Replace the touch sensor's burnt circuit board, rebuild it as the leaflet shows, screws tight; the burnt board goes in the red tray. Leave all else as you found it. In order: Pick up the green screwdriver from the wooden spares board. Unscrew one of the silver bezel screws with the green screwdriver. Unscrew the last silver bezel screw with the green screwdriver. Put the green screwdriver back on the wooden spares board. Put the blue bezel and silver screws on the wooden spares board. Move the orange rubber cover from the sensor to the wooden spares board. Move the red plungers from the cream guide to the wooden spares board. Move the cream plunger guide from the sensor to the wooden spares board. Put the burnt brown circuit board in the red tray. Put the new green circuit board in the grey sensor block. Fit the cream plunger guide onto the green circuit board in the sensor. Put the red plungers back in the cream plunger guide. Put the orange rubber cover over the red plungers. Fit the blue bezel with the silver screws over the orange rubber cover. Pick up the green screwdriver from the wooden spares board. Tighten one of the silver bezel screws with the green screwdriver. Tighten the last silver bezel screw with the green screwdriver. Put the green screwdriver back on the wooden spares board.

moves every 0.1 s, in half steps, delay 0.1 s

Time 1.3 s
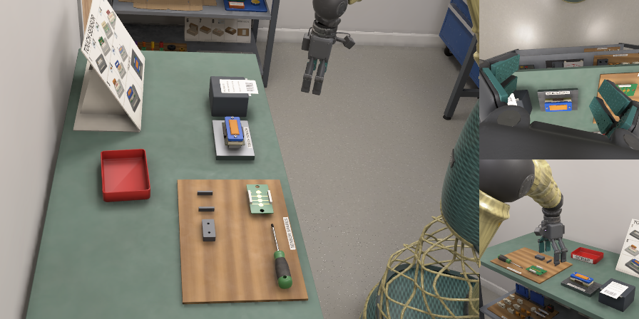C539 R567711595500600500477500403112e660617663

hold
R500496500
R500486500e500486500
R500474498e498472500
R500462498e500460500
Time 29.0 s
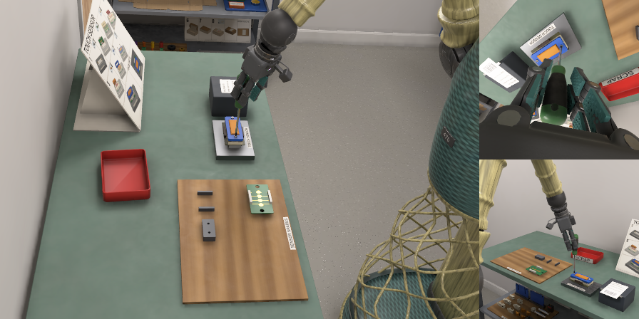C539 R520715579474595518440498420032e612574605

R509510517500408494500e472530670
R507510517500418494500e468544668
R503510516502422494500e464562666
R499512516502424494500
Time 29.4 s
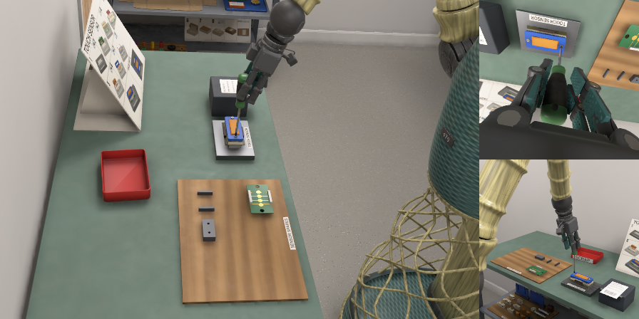C539 R522715582468595495513499401031e607581647

R497512516502424494500
R493512514502424494500
R491512513502422496500e461608626
R489512511502418498500e462612610
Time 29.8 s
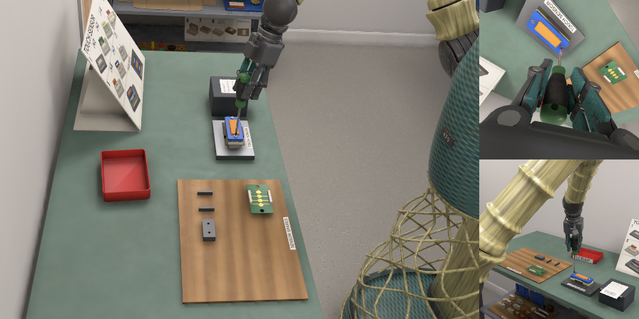C539 R521714584476595482559500419031e602595671

R489512509502414500500e462608586
R486512505502412500500e460598559
R486512505500412502500
R486512501500412502500
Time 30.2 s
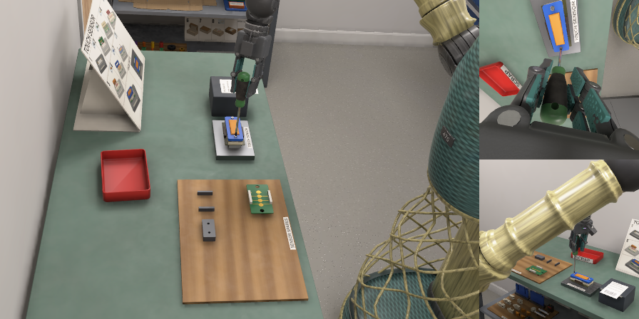C539 R518714587495596471598499479031e593622693

R486512497502410502500
R486512493502408502500e449548482
R487512491500404502500e448544474
R489512491498400502500e446534464
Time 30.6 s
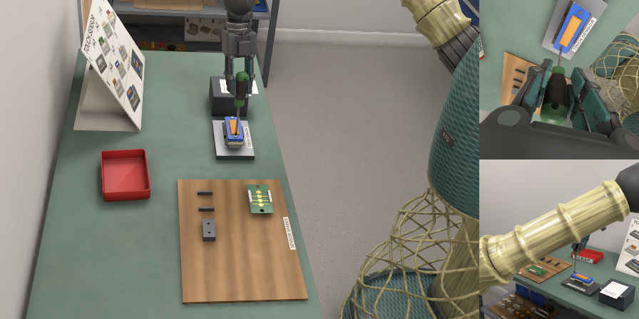C539 R515714586514596474589499546031e582632689

R491512487500398502500e447528456
R493512483500394502500
R497512480500388502500
R497512482498386500500
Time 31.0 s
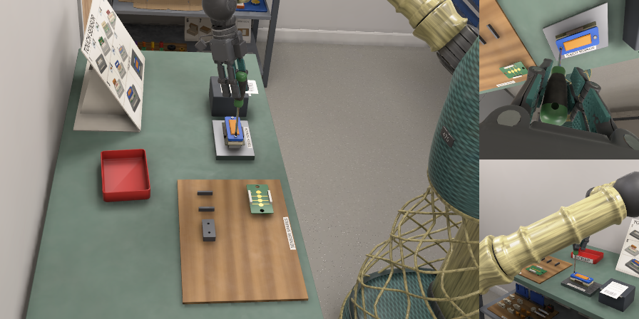C539 R513714584528596492530499595031e572636677

R501512482498386500500e465516455
R505512484498402500500e474516468
R507512488498424500500e485510481
R506510498496458500500
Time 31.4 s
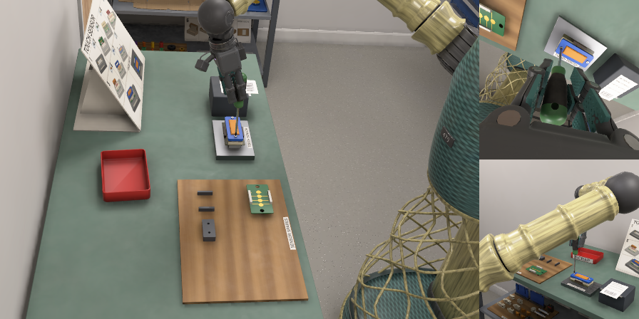C539 R513714580527596513461499592031e566637669

hold
R502512500498498498500
hold
R502508498
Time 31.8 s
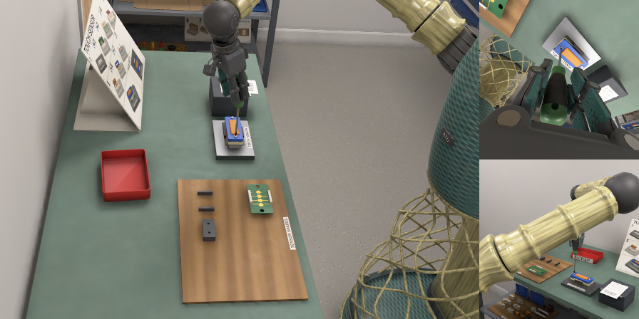C539 R513714580524596517444499583031e566637668

R500496500498504498500
R500482502498514498500
R501474508498538500500
R501478512500562500500
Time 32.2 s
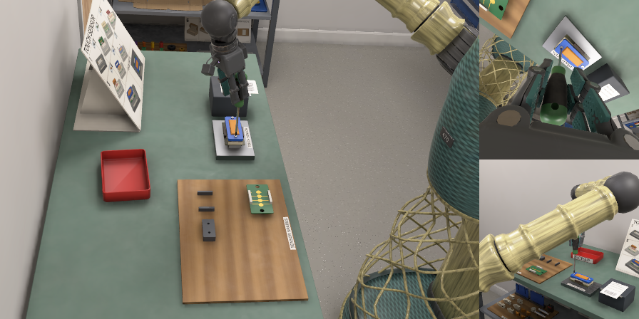C539 R513712580526596514452500587031e567636670

R501488516500588500500e523496540
R499496518500606500500e532498552
R503500516500612500500e542492557
R509500513500610500500e548488557
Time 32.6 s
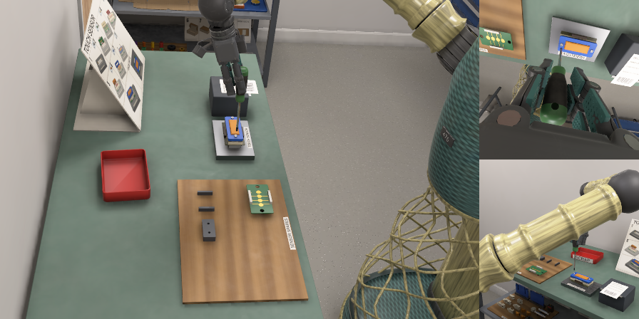C539 R513710583529596498509500600031e572635677

R511496511500606500500e552484556
R511498509500602500500e553480550
R514498507500598500500e553474542
R516498503500596500500e552466532
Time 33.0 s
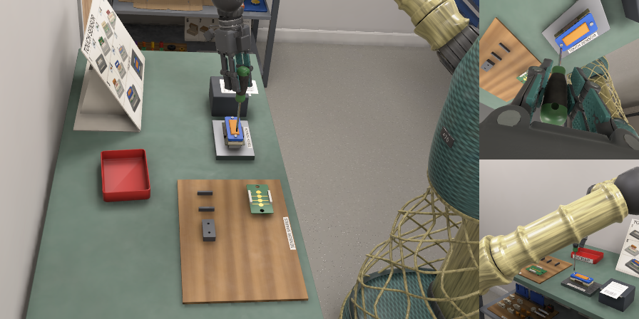C539 R515710586518596477579500562031e582631688

R516498501500594500500e549456517
R514498499500590500500e546446503
R515498493502588500500e541436485
R515498491502588500500
